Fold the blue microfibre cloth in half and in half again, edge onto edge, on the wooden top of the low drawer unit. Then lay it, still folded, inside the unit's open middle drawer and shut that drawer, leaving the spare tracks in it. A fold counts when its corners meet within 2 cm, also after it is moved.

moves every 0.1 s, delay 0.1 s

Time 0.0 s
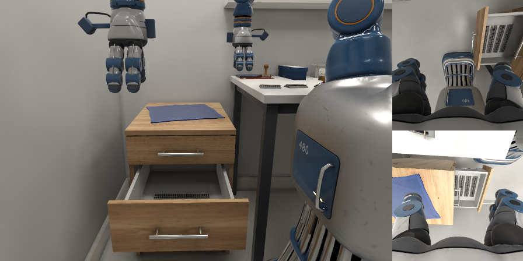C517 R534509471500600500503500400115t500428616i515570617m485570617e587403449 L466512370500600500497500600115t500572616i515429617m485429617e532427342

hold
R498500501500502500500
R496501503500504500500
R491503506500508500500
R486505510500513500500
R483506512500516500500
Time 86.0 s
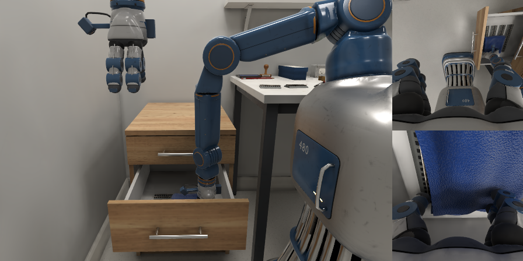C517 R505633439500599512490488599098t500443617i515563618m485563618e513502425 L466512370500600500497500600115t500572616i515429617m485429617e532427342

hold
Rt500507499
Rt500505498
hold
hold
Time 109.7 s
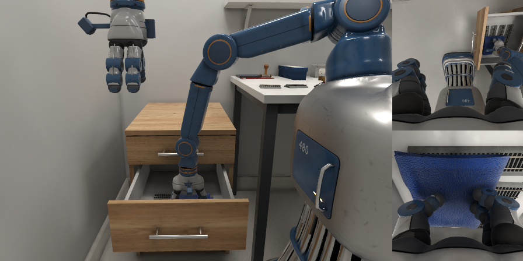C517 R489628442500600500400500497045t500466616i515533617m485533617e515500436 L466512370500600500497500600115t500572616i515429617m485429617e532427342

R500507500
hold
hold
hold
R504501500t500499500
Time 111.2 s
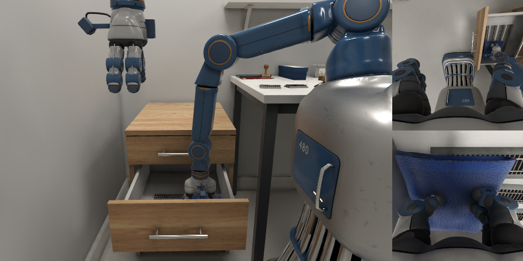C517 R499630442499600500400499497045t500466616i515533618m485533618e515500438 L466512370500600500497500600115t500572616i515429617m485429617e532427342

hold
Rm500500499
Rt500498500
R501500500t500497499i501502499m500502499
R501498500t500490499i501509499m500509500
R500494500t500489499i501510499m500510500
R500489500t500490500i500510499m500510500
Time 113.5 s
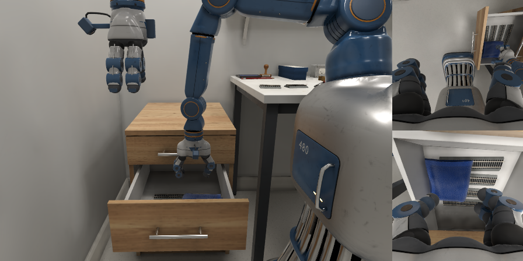C517 R494595438500600500400500497061t500458616i515541617m485541617e513465434 L466512370500600500497500600115t500572616i515429617m485429617e532427342

R526506501500499499500
R535508501
R539508501
R537508501
R529506500
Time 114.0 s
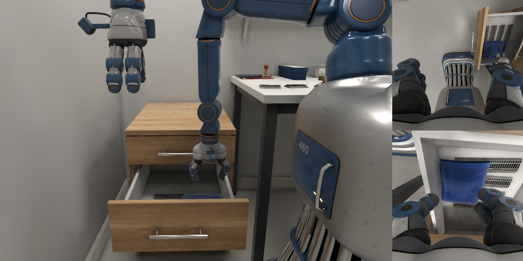C517 R509598438500600500400500496061t500458616i515541617m485541617e513466437 L466512370500600500497500600115t500572616i515429617m485429617e532427342

R519504500
R509502500
hold
hold
R490503503t500503500i500497500m500497500
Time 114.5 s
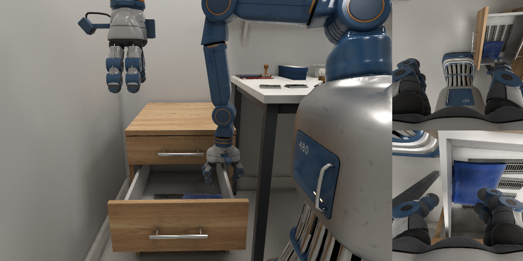C517 R518600439500600500400500496061t500458616i515541617m485541617e514469439 L466512370500600500497500600115t500572616i515429617m485429617e532427342

R478507506500501500500t500505500i500495500m500495500
R469514509i500495500m500495500
R465521510t500505500i500495500m500495500
R471532507t500501500i500499500m500499500
R481541505t500504499i500497499m500497499
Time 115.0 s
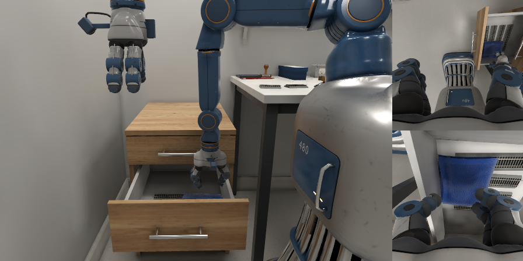C517 R505607442501600500400501497052t500462616i515536617m485536617e513475440 L466512370500600500497500600115t500572616i515429617m485429617e532427342

R488540503t500501500i500499500m500499500
R492534501t500504499i500497499m500497499
R496526500t500501500i500499500m500498500
R499519500t500502500i500498500
R500513501t500505499i500496499m500496499
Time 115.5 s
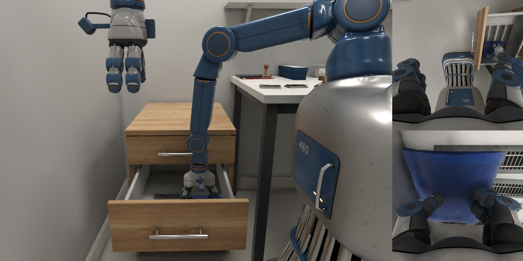C517 R499625443501600500400501497046t500466615i515534617m485534617e515496439 L466512370500600500497500600115t500572616i515429617m485429617e532427342

R500509500t500500501i500499500m500499500
R498504500t500502500i500498500m500498500
R496501500t500502500i500498500m500498500
R493500500t500502500i500499500
R490500499t500501500
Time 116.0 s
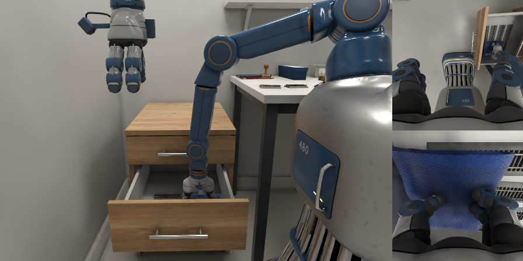C517 R498630444501600500400501497041t500468615i515531617m485531617e516501439 L466512370500600500497500600115t500572616i515429617m485429617e532427342

R490500499
R492500500
R495497500i500500501m500501501
R498493500t500499501
R501485500t500499500
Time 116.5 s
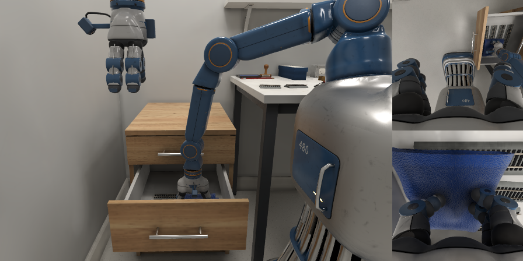C517 R493630443501600500400501497039t500469615i515531616m485530617e515502438 L466512370500600500497500600115t500572616i515429617m485429617e532427342

R505477500
R516471499t500497500i500502500m500502500
R525469498
R522477498
R510491499500500500500
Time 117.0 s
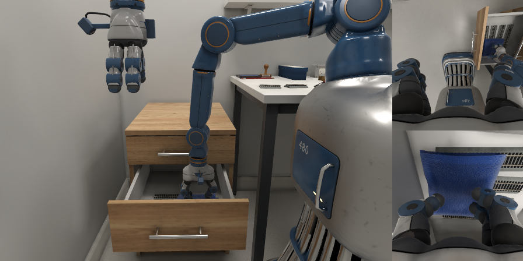C517 R498619443500600500400500497042t500467616i515531617m485532617e513487439 L466512370500600500497500600115t500572616i515429617m485429617e532427342

hold
R500500500
hold
hold
R502498500
R505495500
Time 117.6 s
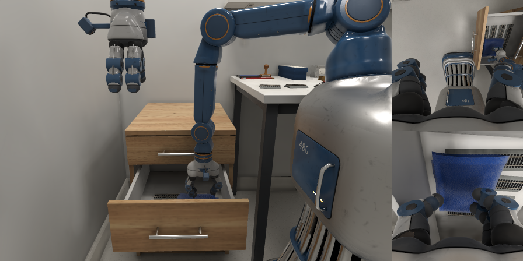C517 R502615443500600500400500497045t500465616i515533617m485533617e513484439 L466512370500600500497500600115t500572616i515429617m485429617e532427342

R507493499
R507493499
R504495500
R502498500
hold
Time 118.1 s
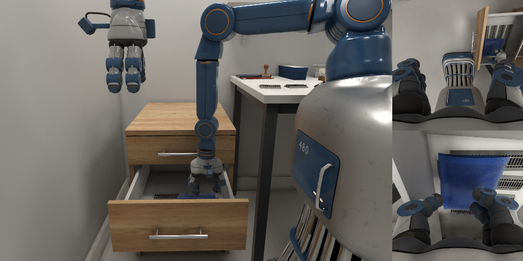C517 R505612443500600500400500497045t500465616i515533617m485533617e513481440 L466512370500600500497500600115t500572616i515429617m485429617e532427342

hold
R500501501500502500500t500499500i500502500m500501500
R500502502500506500500t500493500i500507500m500507500
R500503503500510500500t500488500i500512500m500512500
R500505503500514500500t500484500i500516500m500517500
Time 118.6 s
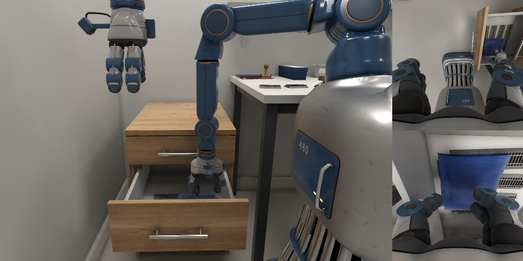C517 R505613443500600500400500501048t500464616i515535617m485534618e513481440 L466512370500600500497500600115t500572616i515429617m485429617e532427342

R500506504500516500500t500482500i500519500m500519500
R499506505500517501500t500481500i500519500m500519500
R500507505500518501500t500480500i500520500m500520500
R500507505500518500500t500485500i500515500
R499506505500517500500
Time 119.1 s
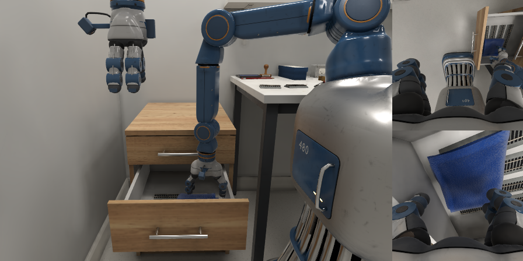C517 R505616445500600500405500532099t500439617i515559618m485560619e514485442 L466512370500600500497500600115t500572616i515429617m485429617e532427342

R500507505500517500500i500505499m500505499
R501509504500516500500t500497499
R502512503500514500500
R501514501500512500500
R502516500500510500500
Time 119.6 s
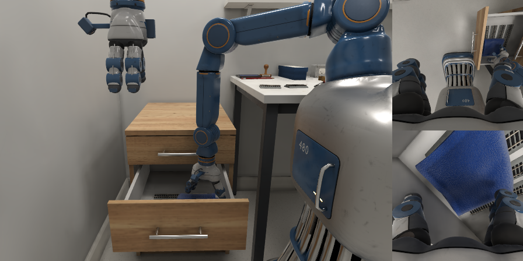C517 R505621448500600500420500559115t500428616i515569618m485570617e515490444 L466512370500600500497500600115t500572616i515429617m485429617e532427342

R502513500500507500500
R502508500500504501500
R501503500
hold
hold
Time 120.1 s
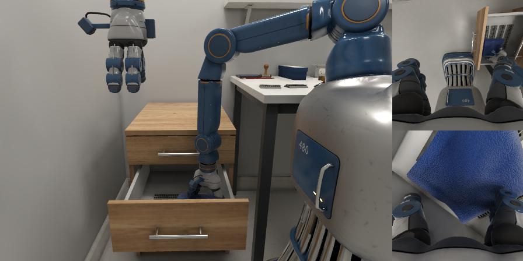C517 R506627448499600500427500569115t500428615i515570617m485570617e516496444 L466512370500600500497500600115t500572616i515429617m485429617e532427342

Ri500506497m500505497
Ri500504497m500504497
hold
Ri500503498m500503498
Ri500504497m500504497
Ri500505497m500504497
Ri500505497m500504497
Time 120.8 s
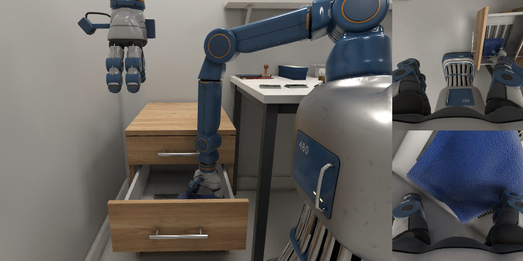C517 R506627448499600500427500568115t500428615i515575614m485576614e516496444 L466512370500600500497500600115t500572616i515429617m485429617e532427342

Ri500505496m500505496
Ri500504497m500505496
Ri500504496m500505496
Ri500504497
Rm500502499
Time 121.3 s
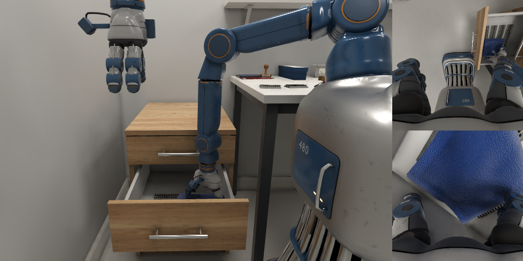C517 R506627448499600500427500568115t500428615i515581609m485582609e516496444 L466512370500600500497500600115t500572616i515429617m485429617e532427342

R500500500501500500500
R501502500504500499500
R501504499508500499500
R501506499510500500500
R502507500510500500500
